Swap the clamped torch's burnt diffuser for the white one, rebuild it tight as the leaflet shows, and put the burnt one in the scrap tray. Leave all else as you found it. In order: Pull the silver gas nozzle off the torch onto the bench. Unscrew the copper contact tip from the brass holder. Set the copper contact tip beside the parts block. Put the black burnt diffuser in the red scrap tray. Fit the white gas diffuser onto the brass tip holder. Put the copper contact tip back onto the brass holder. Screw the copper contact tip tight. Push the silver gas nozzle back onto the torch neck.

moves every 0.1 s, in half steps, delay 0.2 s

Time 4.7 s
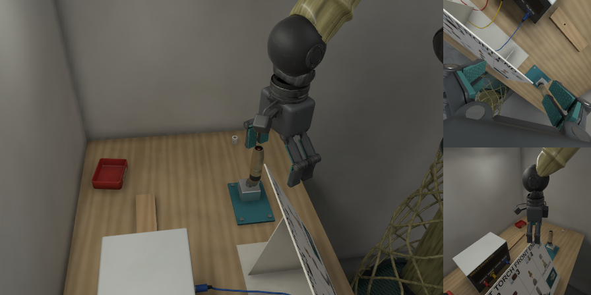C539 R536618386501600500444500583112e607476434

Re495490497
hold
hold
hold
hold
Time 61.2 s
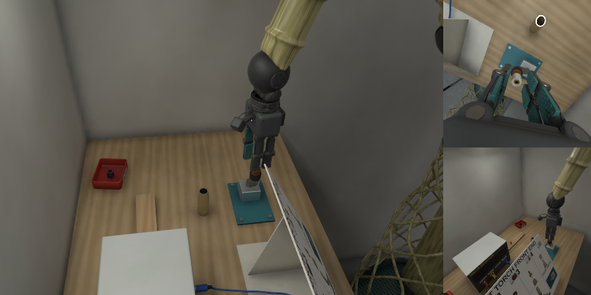C539 R533649427500600500464500593032e583483448

R427492459500466500500
R415522455500464500503e440548507
R412538453500464500500e429560501
R415542455500464500500e429564497
R418542454499462502503e433568494
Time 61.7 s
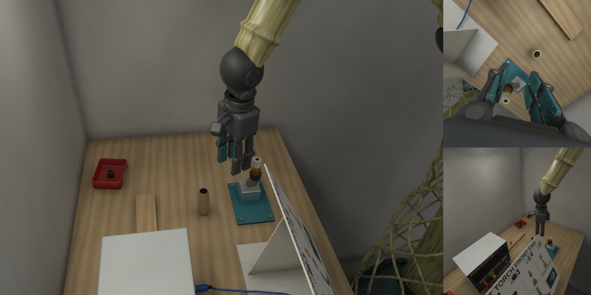C539 R512650415501600500434500575040e572491451

R419544453499462502505e437572496
R416544454499464502500
R415546455499464502500
R416546454499464502500
R418544454499464502500
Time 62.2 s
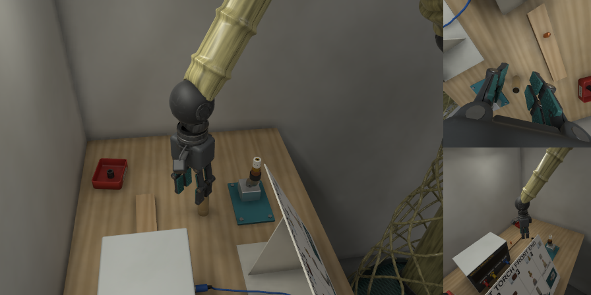C539 R491660404501600501414501550045e555511449

R422542455499464502500
R430538461499468502500
R446530469498476504500
R466518480498484504500
R486508488
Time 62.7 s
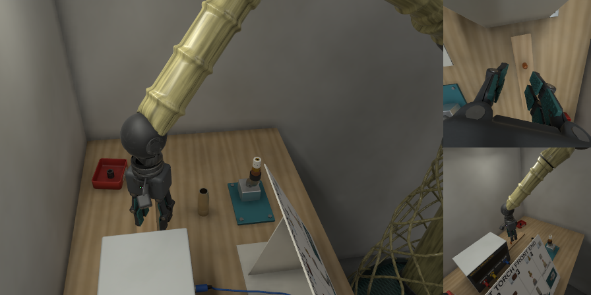C539 R470672392501600501402501521045e543532446

R497500496499498502500
hold
hold
R501516498500500500487
R499534497500500500485
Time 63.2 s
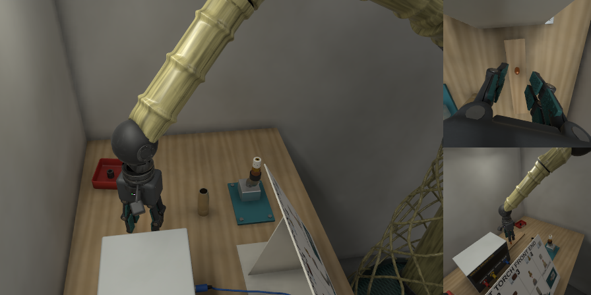C539 R469672392500600500402500519045e542535445

R498550499
R500554500
R503548499
R501530498
R501514498
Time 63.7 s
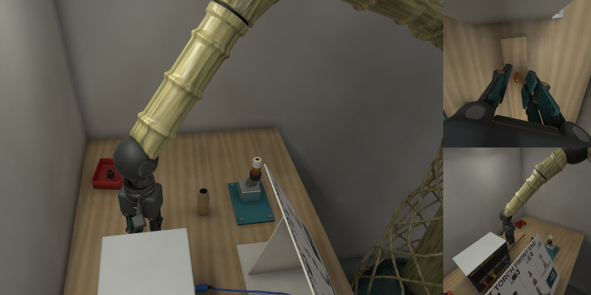C539 R469684392500600500402500519030e540543443

hold
hold
R502498501500500500470
hold
hold
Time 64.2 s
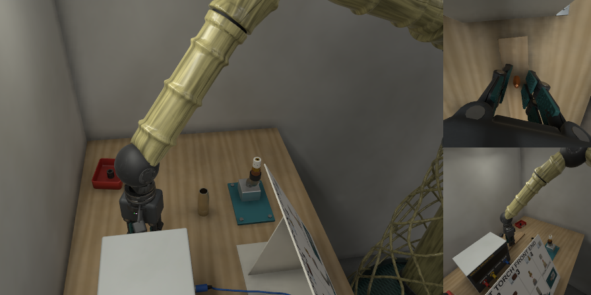C539 R469686392500600500402500519020e539544442

hold
R501500498
hold
hold
R502480501500498500500
R505458503500494500500
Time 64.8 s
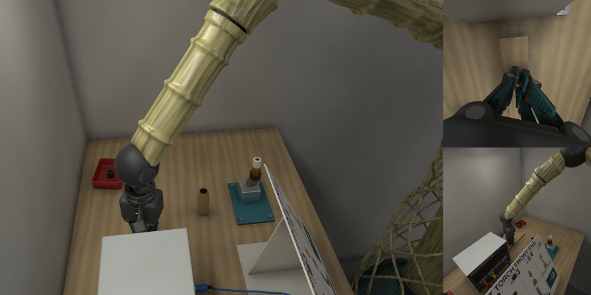C539 R469686391500600500402500519006e539544442

R521436511500484500500
R543426521500474500500
R560424532500468500500
R573432538501466498500
R578440541501464498500e532426564
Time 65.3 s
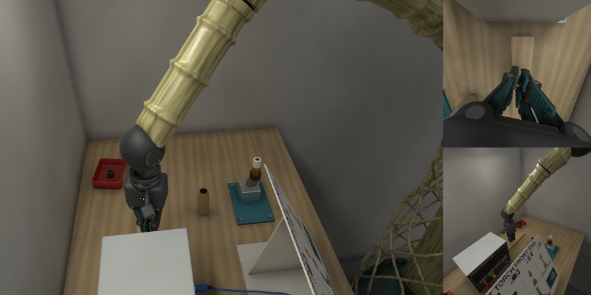C539 R475672395499600499400500504006e544528451

R581446543503464499500e534430565
R583448544501464498500e537434562
R583448544501464498500e540438562
R583448544501464498500e542442565
R583448544503464499500e544446566
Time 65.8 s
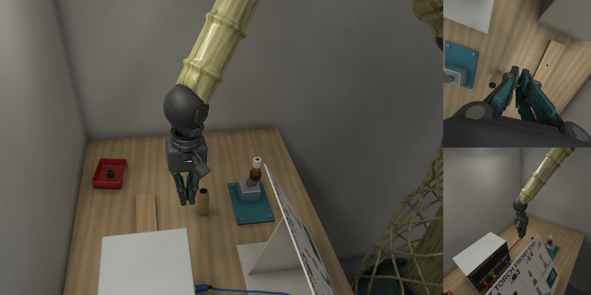C539 R496657406499600499404499471006e554508468

R583450544503464499500e546450567
R585452545501464498500e548454568
R587456546502464496500e550458569
R585464545502466496500e547466565
R573490538501470498500e531480548
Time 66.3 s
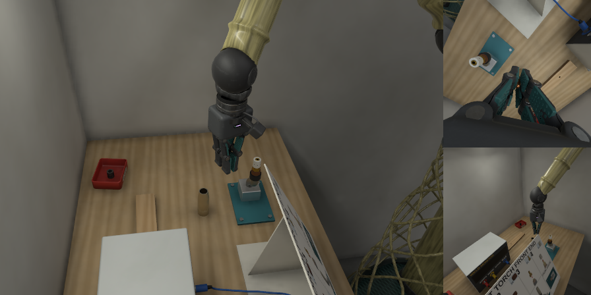C539 R521642420499600500421499438006e567494486

R557514530501474498500e512494529
R532528517503484499500e495504506
R511528506e487508491
R501524498e487510486
R501516498e490508488
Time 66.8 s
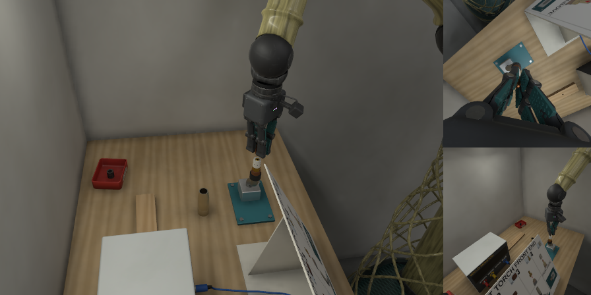C539 R534645427500600500434500425006e570492492

R500508500e496502495
R500504500e498500495
Re500500496
hold
R500504500500506500500
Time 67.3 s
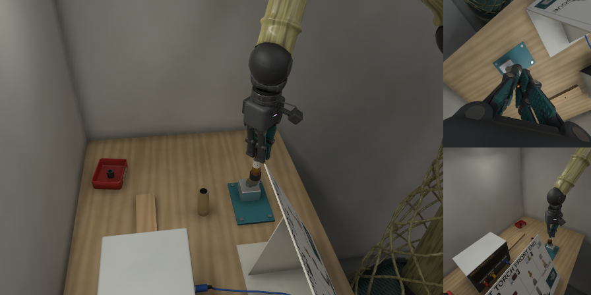C539 R534647427500600500434500425006e569493491

R501504498500544500500
R501504498500586500500
R501504498500606500500
R501504498500610500500
R501502498500610500500
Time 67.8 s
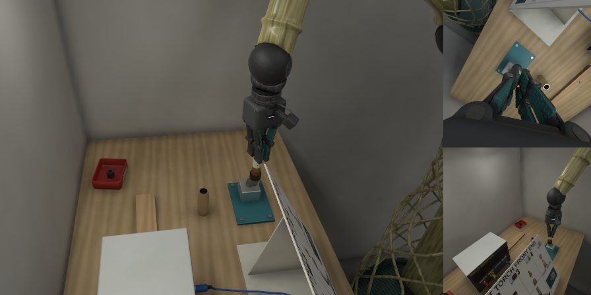C539 R534647427500600500405500468006e573488480

R501502498500610500500
R501502498500610500500
R501502498500610500500
R501502498500610500500
R501502498500610500500
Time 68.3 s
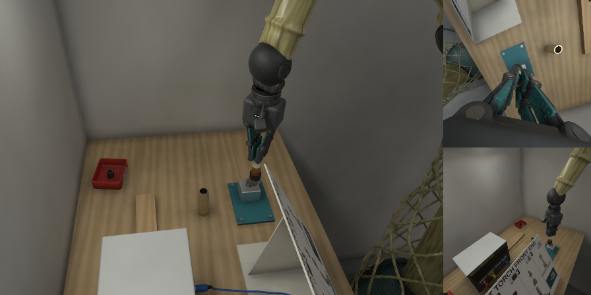C539 R534647427501600500424500565006e581483458

R501502498500608500500
R501502498500608500500
R501502498500610500500
R501502498500610500500
R501502498500608500500
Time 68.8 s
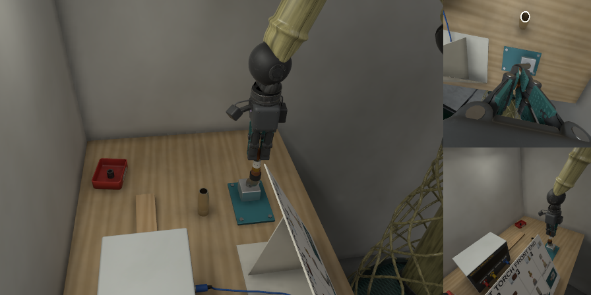C539 R534647427500600500526500597006e587482439

R501502498500608500500
R501504498500610500500
R501504498500610500500
R501504498500610500500
R501504498500604500500
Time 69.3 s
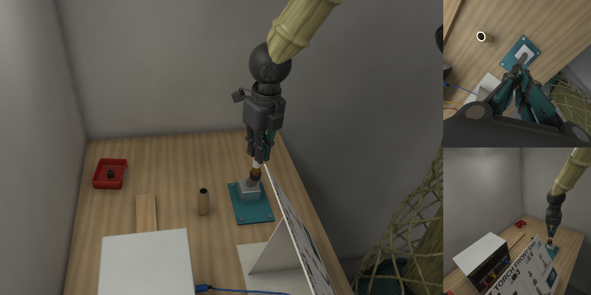C539 R534647427500600500596500528006e595485420

R501504498500572500500
R501502498500530500514
R500502500500468500500
R500500500500418500500
R500498500500396500500
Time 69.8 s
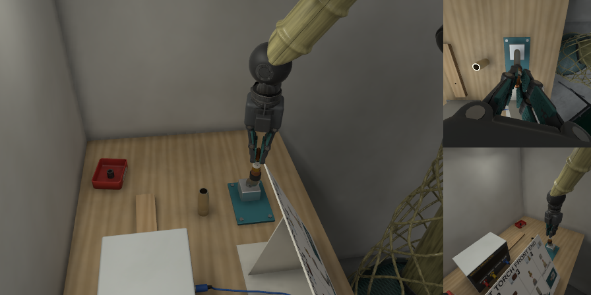C539 R534647427500600500600500506020e598489410

R500498500500392500500
R500498500500392500500
R501498498500392500500
R500498500500394500500
R500500500500394500500
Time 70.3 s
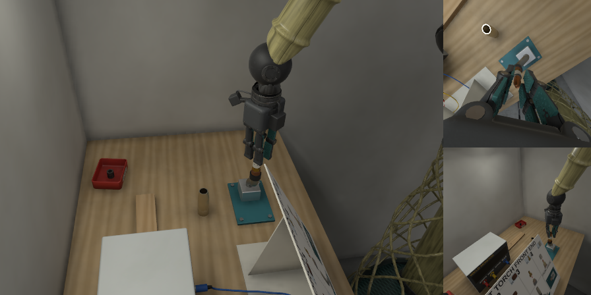C539 R534647427500600500555500584020e591483431

R501500498500394500500
R501500498500392500500
R500500500500392500500
R500500500500394500500
R502500501502394501500
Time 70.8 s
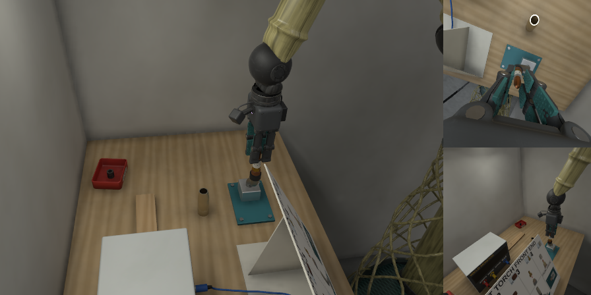C539 R534647427500600500457500590020e584482450

R501498498502394501500
R501498498500394500500
R500500500500392500500
R501500503500392500500
R502500501500394500500e471528589
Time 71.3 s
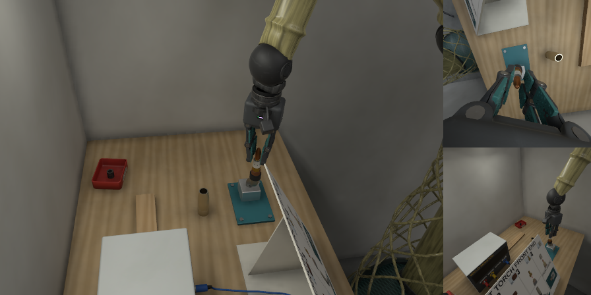C539 R534647427500600500401500510020e577485469

R501500498500394500500
R501500498500398500500
R500500500500430500500
R501500498500474500480
R502500496500534500500
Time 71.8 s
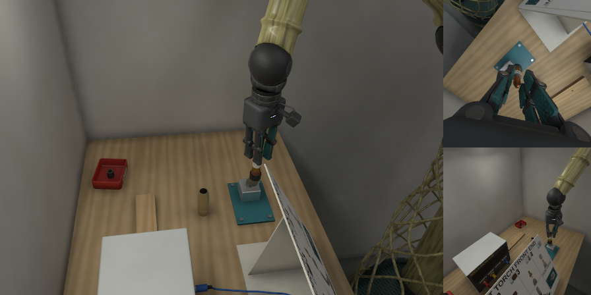C539 R533647427500600500431500428020e570493490

R502498496500584500500
R501498498500606500500
R501498498500608500500
R501498498500608500500
R501498498502608501500
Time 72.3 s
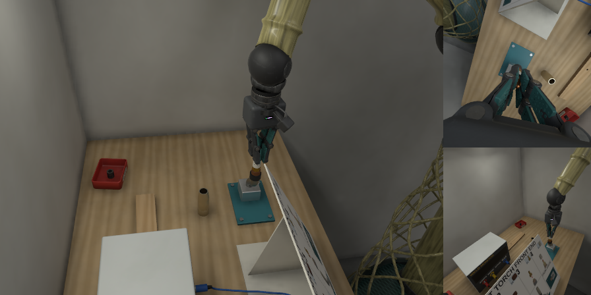C539 R534647427501600500401501489007e575487475

R501498498502608501500
R500498500500608500500
R500498500500608500500
R500498500500608500500
R501498498500606500500
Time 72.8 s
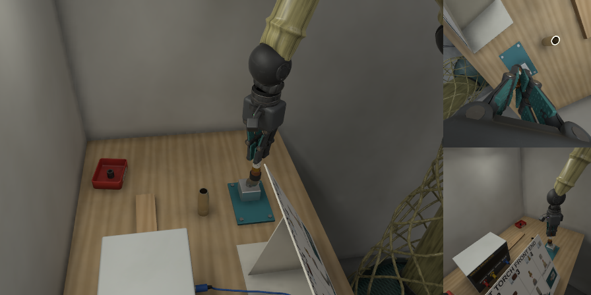C539 R534647427500600500448501585007e582482454

R501498498500606500500
R501498498500608500500
R501498498500608500500e523504435
R501498498500606500500
R500498500500608500500
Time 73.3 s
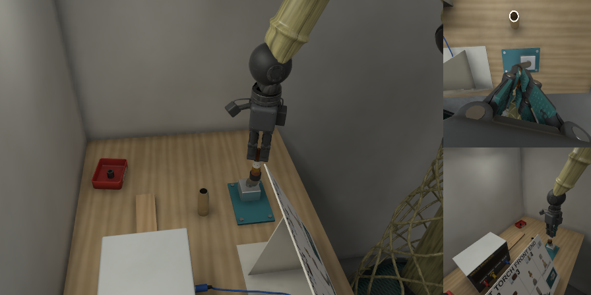C539 R534647427500600500546500589007e589482436

R501498498500606500500
R501498498500606500500
R501498498500608500500
R501498498500602500500
R501498498500570500500
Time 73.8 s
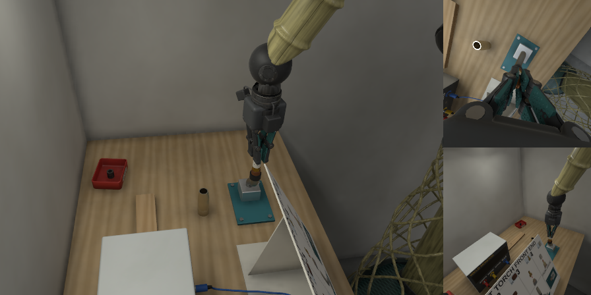C539 R534647427500600500599500517006e596487415

R501498498500534500500
R500498500500512500500
hold
hold
R501498498500452500513
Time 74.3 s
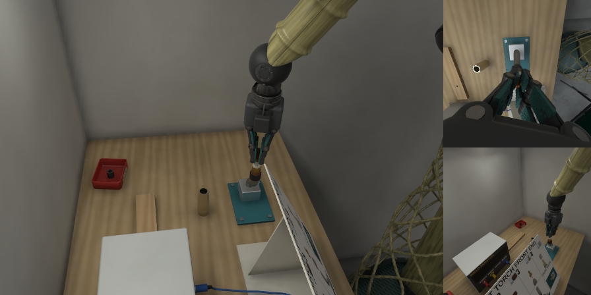C539 R534647427500600500598500482006e599490407

R501498498500408500500
R500500500498392499500
R501500503500390500500
R500500500500390500500
R501498498500392500500
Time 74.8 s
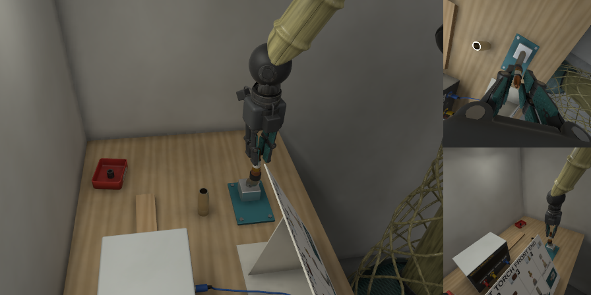C539 R533647427500600500584500554020e593484423

R501498498500394500500
R500500500500394500500
R500500500500392500500
R501498498500392500500
R503498499502394501500
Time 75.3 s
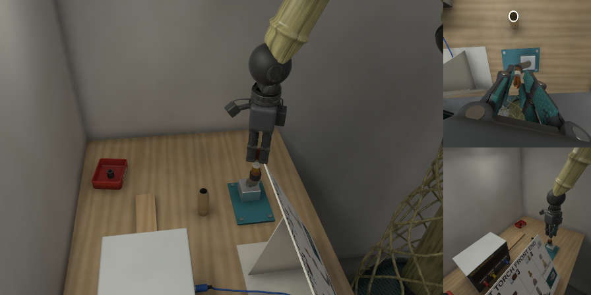C539 R533647427500600500487500599020e586482443

R503500499502392501500
R500500500500392500500
R500500500500394500500
R500500500500394500500
R500500500500392500500
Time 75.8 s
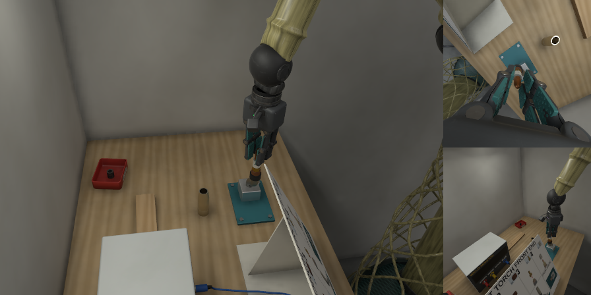C539 R534647427500600500408500540020e580483461

R501498498500392500500
R502500501502394501500
R502500501502394501500
R501500498500400500500e470538586
R501500498500432500500
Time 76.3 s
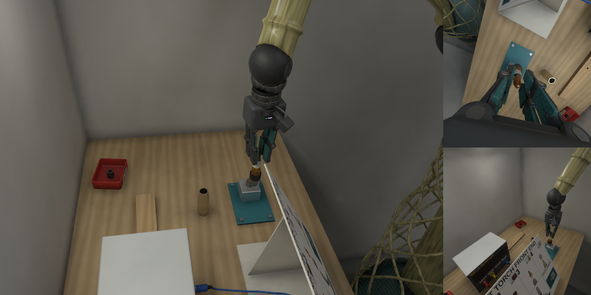C539 R534647427500600500418500443020e572489482

R500500500500474500480
R501500498500532500500
R502498496500582500500
R501498498500606500500
R501498498500610500500
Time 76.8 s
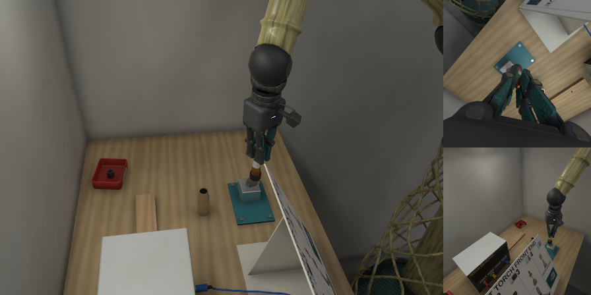C539 R534647427500600500414500449007e571490483

R501498498500610500500
R501498498500610500500
R500498500500608500500
R500498500500608500500
R500498500500608500500
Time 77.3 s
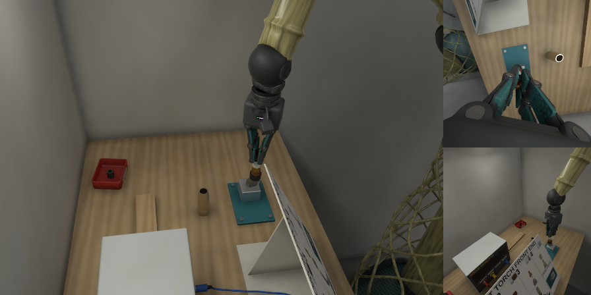C539 R534647427501600500413501549007e579483462

R501498498500606500500
R501498498500606500500
R501498498500606500500
R501498498500608500500
R501498498500608500500
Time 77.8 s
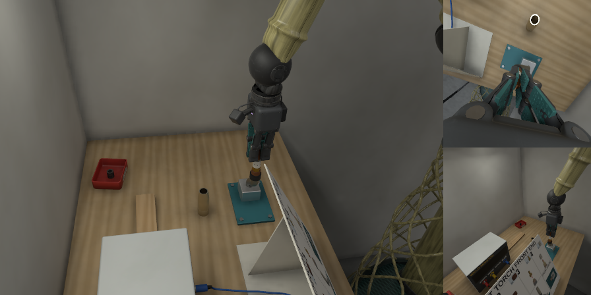C539 R534647427500600500496500600007e586482443

R501498498500606500500
R501498498500606500500
R501498498500608500500
R501498498500606500500e524516429
R501498498500606500500
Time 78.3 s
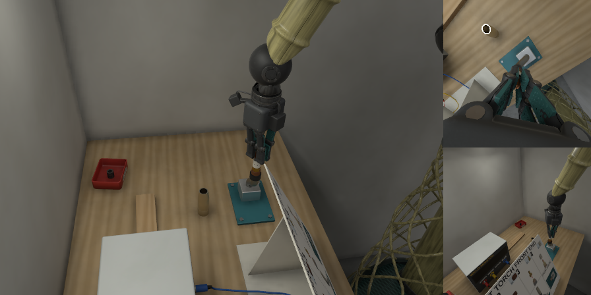C539 R534647427500600500584500555007e593485423

R501498498500600500500
R501498498500570500500
R501498498500526500513
R500498500500466500500
R500498500500416500500
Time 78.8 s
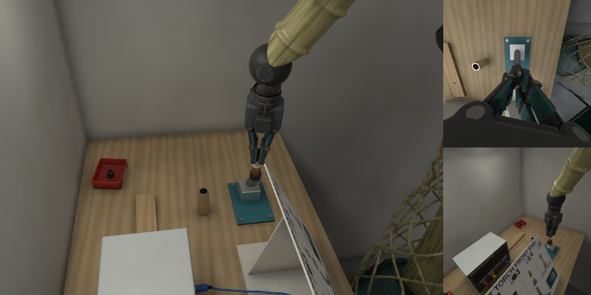C539 R534647427500600500599500486008e598489408

R502500501500396500500
R502500501500392500500
R500500500500390500500
R500500500500392500500
R500498500500394500500
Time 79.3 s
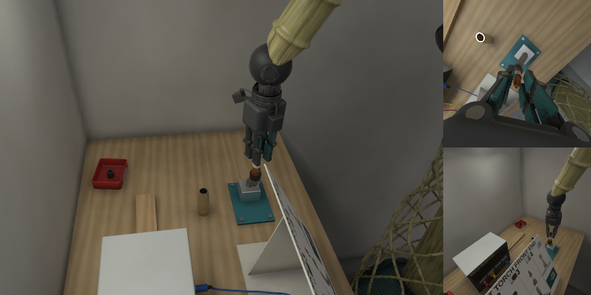C539 R534647427500600500563500577020e591483428

R500498500500392500500
R501500498500392500500
R501500498502392501500
R500500500502394501500
R501500498500394500500
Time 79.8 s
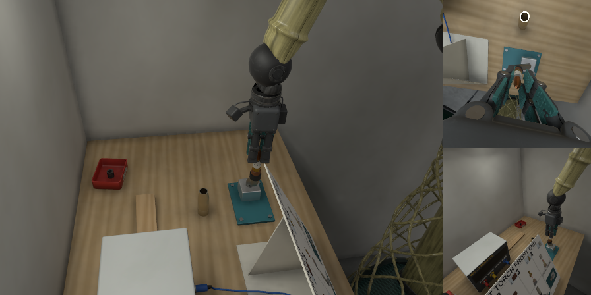C539 R533647427500600500476500597020e584482446

R502500501500392500500
R502498501500392500500
R501498498500392500500
R501500498502394501500
R500500500502394501500
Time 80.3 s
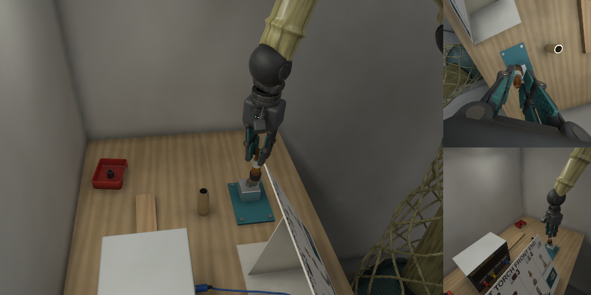C539 R534647427500600500402500520020e578484466

R500500500500394500500
R502500501500394500500
R502500501500398500500e473538585
R501500498500430500500
R501500498500466500500
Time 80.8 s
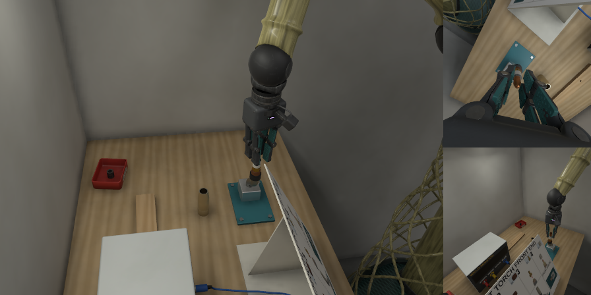C539 R534647427500600500428500431020e570492487

R501498498500488500500
hold
hold
hold
R501500498500546500480
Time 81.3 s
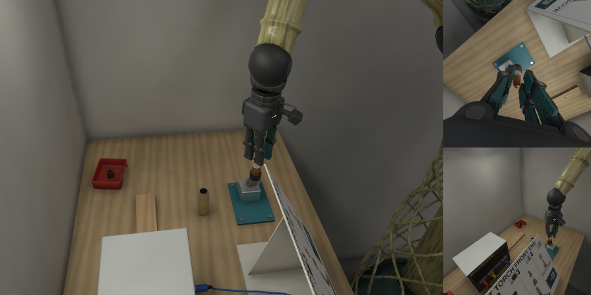C539 R534647427500600500435500424020e569494491

R501500498500590500500
R504498497500608500500
R501498498500610500500
R500498500500608500500
R500498500500608500500
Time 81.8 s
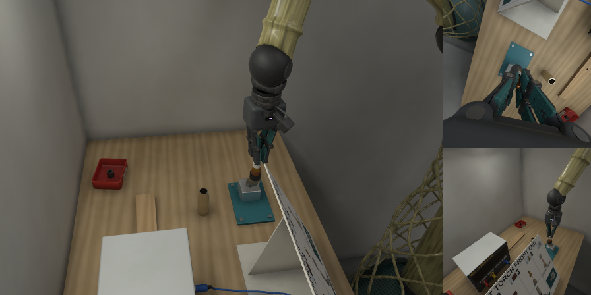C539 R534648427500600500401500489007e575487474

R501498498500608500500
R501498498500608500500
R501498498500606500500
R501498498500606500500
R500498500500606500500
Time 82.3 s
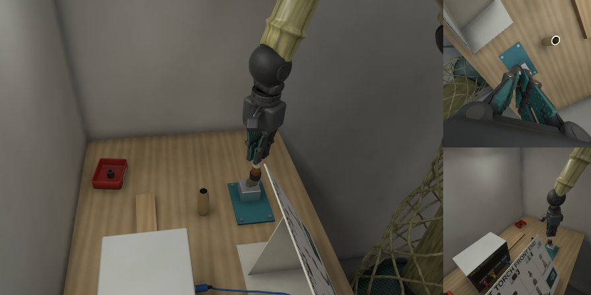C539 R534648427500600500439500580006e582482454

R501498498500608500500
R501498498500608500500
R501498498500606500500
R501498498500606500500e521506439
R500498500500608500500
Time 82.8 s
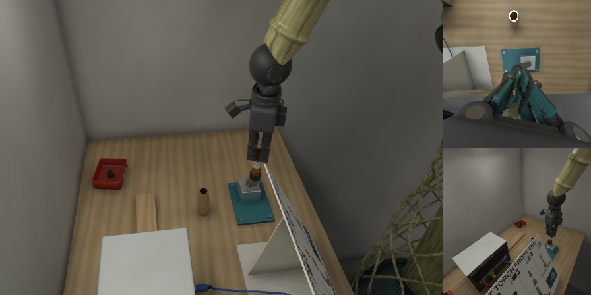C539 R534648427500600500546500589006e588483435

R500498500500606500500
R501498498500606500500
R501498498500608500500
R501498498500602500500
R501498498500570500500
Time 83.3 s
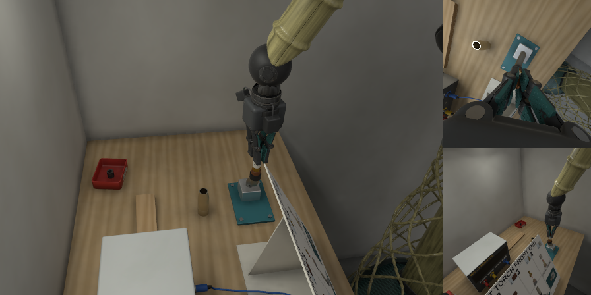C539 R534648427500600500599500517006e595487416

R501498498500526500514
R500498500500466500500
R500498500500416500500
R502500501500394500500
R502500501500390500500
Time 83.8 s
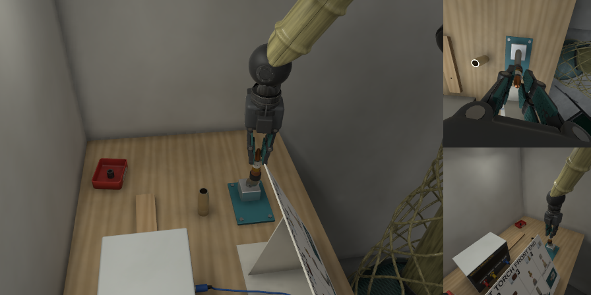C539 R534647427500600500597500526020e596487415

R500500500500392500500
R501500498500392500500
R501498498500392500500
R500498500500392500500
R500500500500394500500
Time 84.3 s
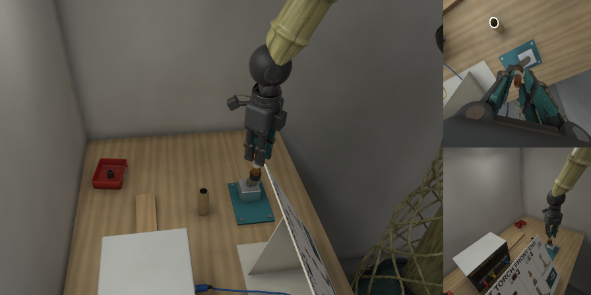C539 R534648427500600500537500593020e588482436

R501500498500394500500
R500500500502392501500
R500500500502392501500
R503500499500394500500
R502498501500394500500
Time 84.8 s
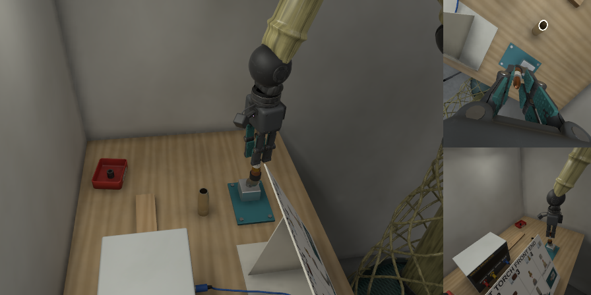C539 R533648427500600500432500573020e582482453

R500498500500394500500
R500500500500392500500
R501500498500392500500
R501500498502394501500
R500500500502394501500
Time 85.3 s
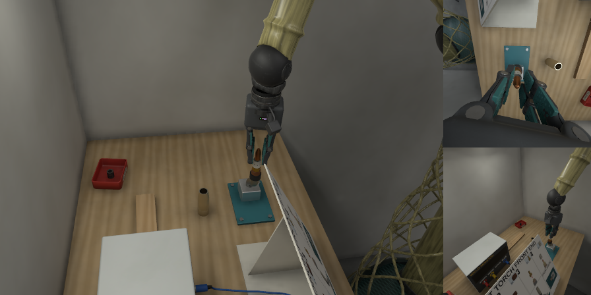C539 R534648427500600500401500490020e574487474

R503500499500400500500
R502500501500430500500
R500500500500466500500
R501500498500488500500
Re497506510
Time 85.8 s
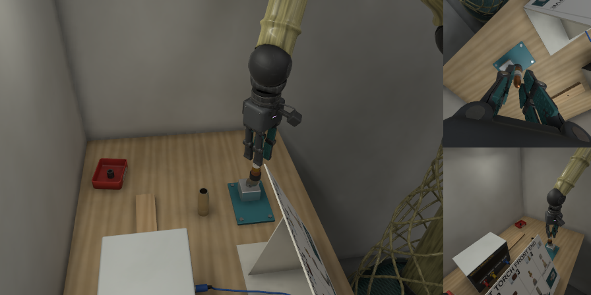C539 R533648427500600500434500425020e569493490

R503498499
hold
R500500500500500500480
R501500498500504500500
R501498498500512500500
